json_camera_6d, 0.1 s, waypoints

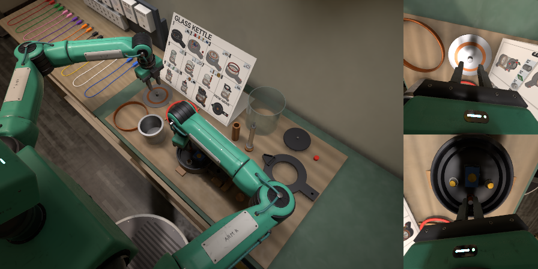R -50 45 991, 6 51 86, -49 77 -42, 12. L -205 -215 1113, 5 51 86, 69 -64 34, 34. Base. Camera 916, -6 -51 -86
{"right": {"position": [-0.050, 0.045, 0.991], "rotation": [0.872, 0.395, -0.290, -0.487, 0.766, -0.420], "gripper": 0.012}, "left": {"position": [-0.205, -0.215, 1.113], "rotation": [-0.727, -0.570, 0.384, 0.685, -0.643, 0.342], "gripper": 0.034}, "base": [0.000, 0.000, 0.000]}

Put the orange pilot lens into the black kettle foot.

{"right": {"position": [-0.050, 0.047, 0.993], "rotation": [0.875, 0.389, -0.286, -0.480, 0.770, -0.421], "gripper": 0.000}, "left": {"position": [-0.205, -0.215, 1.113], "rotation": [-0.727, -0.568, 0.386, 0.684, -0.645, 0.340], "gripper": 0.034}, "base": [0.000, 0.000, 0.000]}
